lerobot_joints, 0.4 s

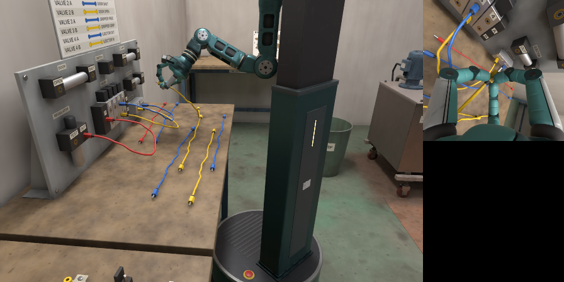R joints -42 -8 127 29 -85 62, 359 293 1013, 67 41 -62, 71 -59 38, 11, tips 0 -16 136, 8 5 134, -14 8 136. Torso joints 795. Base. Camera -690 864 1290, 71 -56 -42, -62 -78 -2
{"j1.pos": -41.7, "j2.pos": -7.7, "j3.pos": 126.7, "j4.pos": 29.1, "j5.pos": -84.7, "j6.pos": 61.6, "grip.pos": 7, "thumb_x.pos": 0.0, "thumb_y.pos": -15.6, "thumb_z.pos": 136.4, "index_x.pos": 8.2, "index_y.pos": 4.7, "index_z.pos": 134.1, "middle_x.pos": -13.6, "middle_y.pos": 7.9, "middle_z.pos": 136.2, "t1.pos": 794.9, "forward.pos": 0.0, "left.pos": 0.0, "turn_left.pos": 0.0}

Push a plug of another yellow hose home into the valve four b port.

{"j1.pos": -35.9, "j2.pos": -4.1, "j3.pos": 113.7, "j4.pos": 43.0, "j5.pos": -80.9, "j6.pos": 50.8, "grip.pos": 0, "thumb_x.pos": 0.0, "thumb_y.pos": -9.5, "thumb_z.pos": 132.2, "index_x.pos": 7.9, "index_y.pos": 3.8, "index_z.pos": 134.6, "middle_x.pos": -5.2, "middle_y.pos": -0.6, "middle_z.pos": 128.6, "t1.pos": 794.9, "forward.pos": -0.1, "left.pos": 0.0, "turn_left.pos": 0.0}
